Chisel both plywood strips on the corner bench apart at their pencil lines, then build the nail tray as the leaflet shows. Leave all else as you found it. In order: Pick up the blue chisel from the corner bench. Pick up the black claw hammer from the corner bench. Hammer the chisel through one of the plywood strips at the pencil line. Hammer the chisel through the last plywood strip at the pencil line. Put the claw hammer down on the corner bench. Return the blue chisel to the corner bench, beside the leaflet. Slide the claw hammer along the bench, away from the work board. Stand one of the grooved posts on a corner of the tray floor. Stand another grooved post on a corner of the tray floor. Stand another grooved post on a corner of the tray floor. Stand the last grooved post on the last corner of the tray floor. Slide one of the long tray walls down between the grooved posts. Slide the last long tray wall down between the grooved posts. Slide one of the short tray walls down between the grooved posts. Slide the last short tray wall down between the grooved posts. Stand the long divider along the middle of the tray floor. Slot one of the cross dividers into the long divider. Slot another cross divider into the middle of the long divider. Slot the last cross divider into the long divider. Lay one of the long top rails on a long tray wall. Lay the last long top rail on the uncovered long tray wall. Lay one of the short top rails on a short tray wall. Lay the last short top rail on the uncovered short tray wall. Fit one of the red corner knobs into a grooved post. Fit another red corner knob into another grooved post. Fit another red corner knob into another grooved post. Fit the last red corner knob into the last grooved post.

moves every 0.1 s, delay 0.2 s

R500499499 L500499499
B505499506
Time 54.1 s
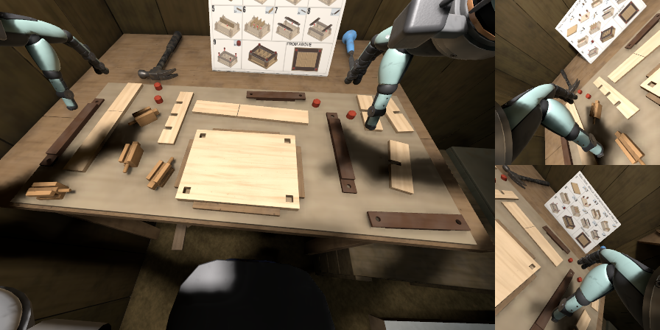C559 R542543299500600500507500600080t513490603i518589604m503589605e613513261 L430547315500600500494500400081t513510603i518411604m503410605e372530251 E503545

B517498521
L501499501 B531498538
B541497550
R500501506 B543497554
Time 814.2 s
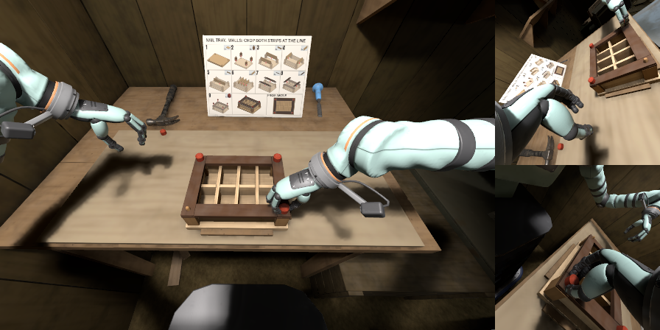C551 R521590287500600500400500502013t512526604i521552605m505552605e615538274 L432571320499600500417499444033t512484605i520438605m505438605e379573264 E501542

R500503499
hold
R501502499500500499500
hold
hold
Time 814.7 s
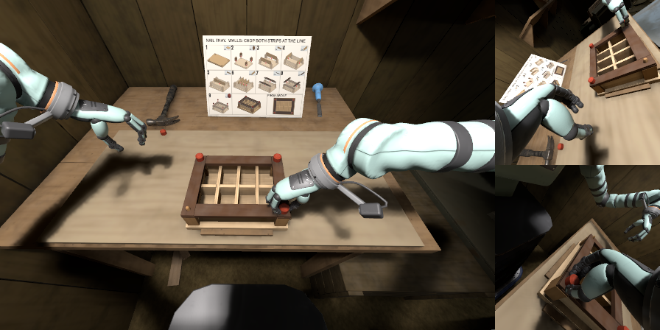C551 R521591288500600500400500502013t512526604i521551605m505551604e615538275 L432571320499600500417499444033t512484605i520438605m505438605e379574264 E501542

R500499499500500500500
hold
hold
hold
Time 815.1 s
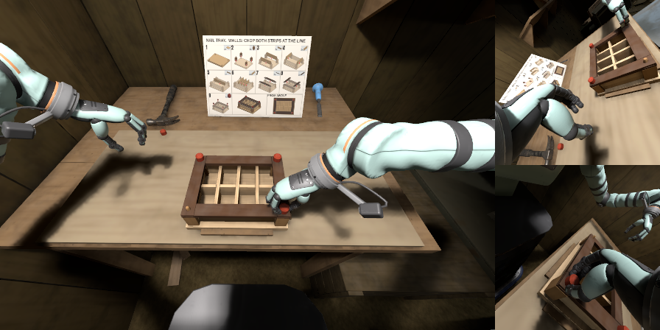C551 R521590288500600500400500502013t512526604i521551605m505552605e615538275 L432571320499600500417499444033t512484605i520438605m505438605e379574264 E501542

R500499499
hold
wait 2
R501501499t501512496i498494498m500495498 L499501504500499500500t500502500i500497500m500497500
R502502498t500504499i499498499m500498499 L497505511500497500500
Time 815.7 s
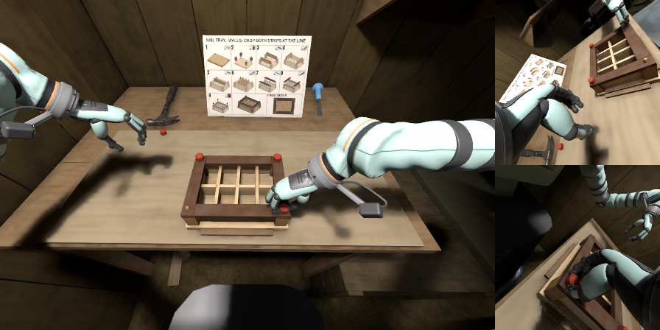C551 R521590288500600500400500502013t512526604i521551605m505552605e615538275 L431571320499600500417499444033t512484605i520438605m505438605e379573264 E501542

Rt500499500i500501500m500501500 L495511522500495500500
R501501499t500499500i500502500m500502500 L493516531500493500500
R500496499t500498500i500502500m500502500 L492519537500492500500e519517516
R501490500t500498500i500503500m500503500 L491521540501491500500e523518518
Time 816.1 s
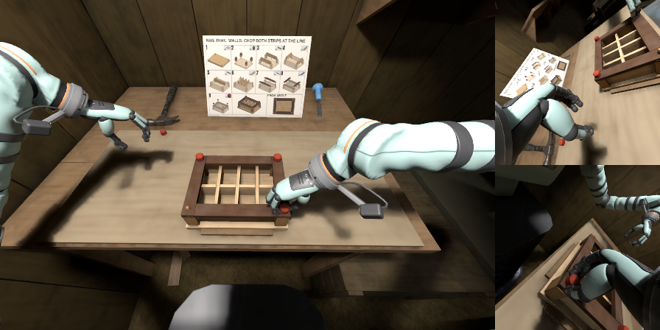C551 R521591287500600500400500502016t512524604i521552605m505553605e615538275 L429576329500600499421499439037t512485605i520435605m505435605e382577267 E501542

R506482505500501500500t500494500i500507500m500507500 L491521541502490500500e523515518
R512478512500502500500t501494500i500508500m500507500 L490521540501490501500e523512518
R521480522500503500500 L490520540501491501500e524509520
R528484532500503500500t501498500 L491520541502491501500e525506519
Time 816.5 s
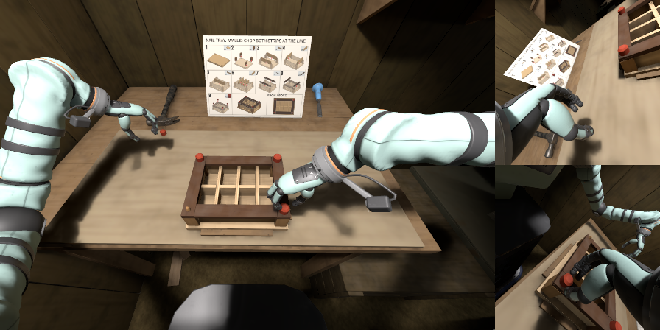C551 R523584290500600500400500503027t512519604i521559605m505559605e617535272 L425586347501600498430499428038t512485605i520435605m505435605e392583275 E501542

R532487537500504500500i499500500 L491521541502490501500
R533488538500504500500 L491521540501490501500
R534488538501504500500 L491520538501491501500
R533488538501504499500 L491517535502492501500
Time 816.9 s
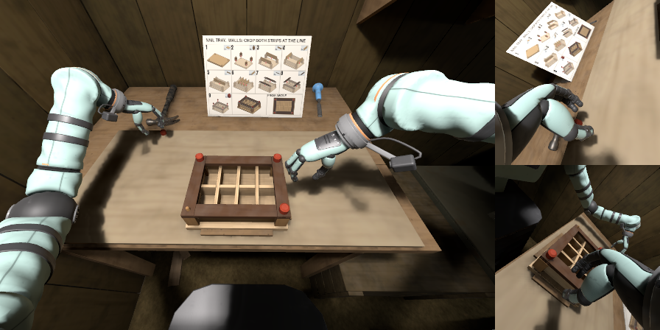C551 R537579306500600499400500509032t513517604i520562605m505561605e621534266 L421596365501600498441499419038t512485605i520435605m505435605e401583283 E501542

R533489538501504499500 L493512525502494501500
R533488537500504500500 L496507515502496501500
R532488536500505500500 L498502506
R528489533501504499500
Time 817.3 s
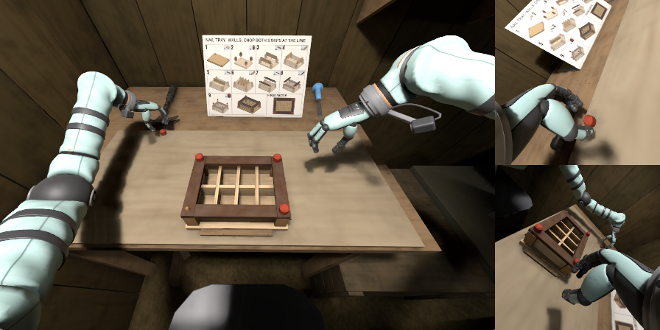C551 R552574323499600499401499514032t513517604i520561605m505561605e621535265 L418602377501600499448500415038t512485605i520435605m505435605e408578289 E501542

R520492525501503499500
R513494515501502499500
R506497506
R501498501
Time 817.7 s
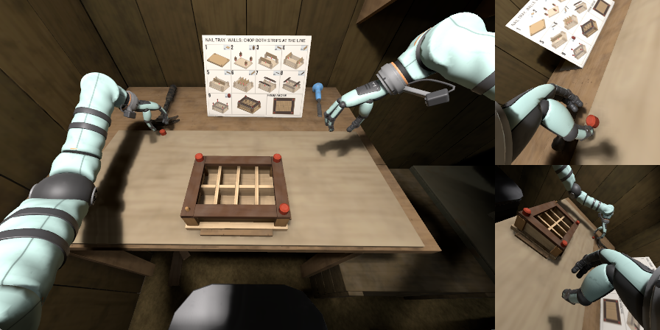C551 R561571334499600500402499519032t513517604i520561605m505561605e619535268 L418603378500600500448500414038t512485605i520435605m505435605e408578289 E501542

hold
hold
hold
hold
L500507499
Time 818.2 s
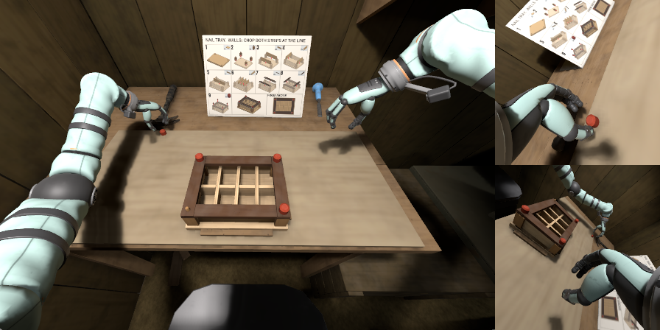C551 R562570335500600500402500519032t513517604i520561605m505561605e619535269 L418603378500600500449500414038t512485605i520435605m505435605e408579289 E501542

L501516499
L501516499500500501500
L500511499
L500505498500500500500
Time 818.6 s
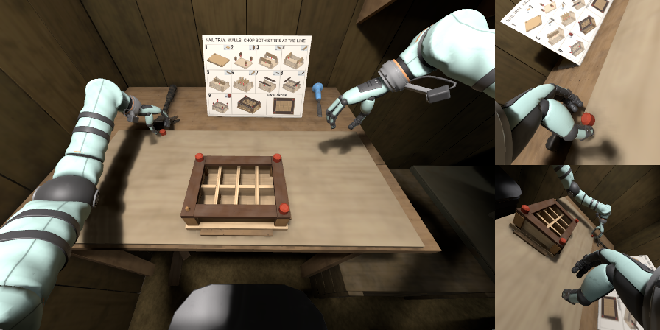C551 R562570335500600500402500519032t513517604i520561605m505561605e619535269 L418608378500600500448500414038t512485605i520435605m505435605e408581288 E501542

hold
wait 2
R500499499 Lt500494500i500505500m500504500
hold
Lt500494500i500505500m500504500
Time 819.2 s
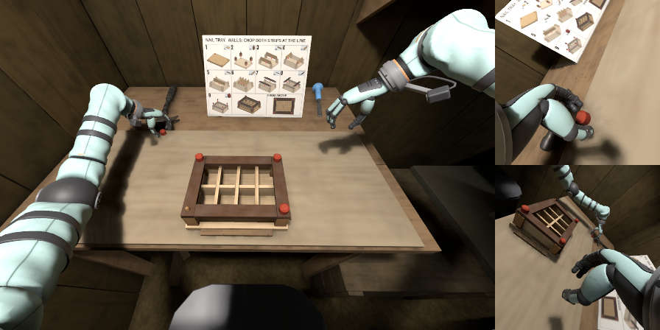C551 R562570335500600500402500519032t513517604i520561605m505561605e619535269 L418610378500600500448500414036t512485605i520436605m505436605e409581288 E501542

Lt500495500i500505500m500504500
Lt500495500i500505500m500504500
Lt500496500i500505500m500504500
Lt500496500i500505500m500504500
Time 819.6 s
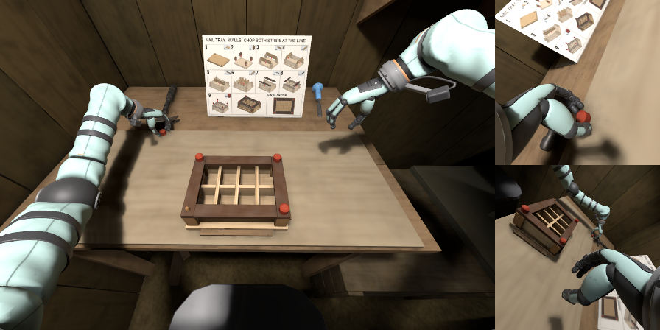C551 R562571335500600500402500519032t513517604i520561605m505561605e619535269 L418610378500600500448500414025t513478605i520442605m505441605e409581288 E501542

Lt500495500i500505500m500504500
Lt500497500i500505500m500504500
Lt500498499i500501500m501500500
Lt501494498i499502499m500502499
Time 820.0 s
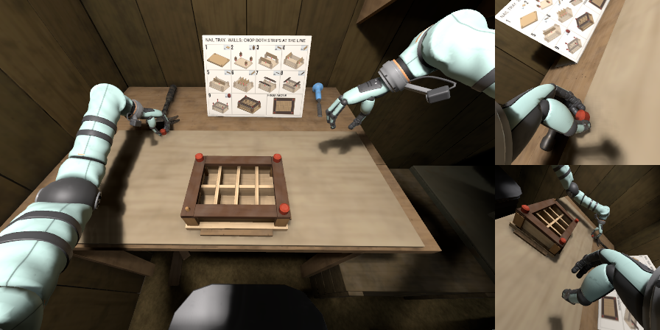C551 R562571335500600500402500519032t513517604i520561605m505561605e619535269 L418610378500600500448500414017t513475605i520447606m505445605e409581288 E501542

Lt501489496i499504498m500503498
hold
Li499505499m500504499
Lt500492498m500505499
